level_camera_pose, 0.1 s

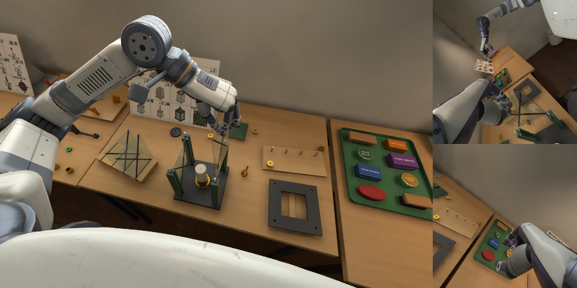R 482 347 187, 0 100 0, 26 0 97, 22, tips 15 21 124, 15 73 125, 6 43 74, -10 40 66, -21 40 59. L 13 339 281, 16 99 -2, -96 16 24, 0, tips 15 -39 124, 24 -51 126, 7 -52 125, -10 -43 56, -22 -41 51. Base. Head 14 55. Camera 1454, 0 82 57, 100 0 0
R621587297500600500526500597022t500500500i500500500m500500500r500500500l500500500 L503585320516599498404516524000t500500500i500500500m500500500r500500500l500500500 B500500500 E500500

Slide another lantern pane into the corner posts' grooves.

R620587297500600500526500597022m500501500r500500499 L503585320516599498404516523000t501479492i496511495m499510495
